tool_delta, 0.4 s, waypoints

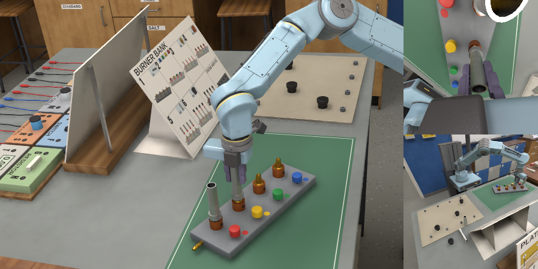R 5 747 1026, 0 100 0, -91 0 41, 22. Base. Camera 860, -6 52 85, 99 11 0

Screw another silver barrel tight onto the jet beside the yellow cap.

R503501501500500536492
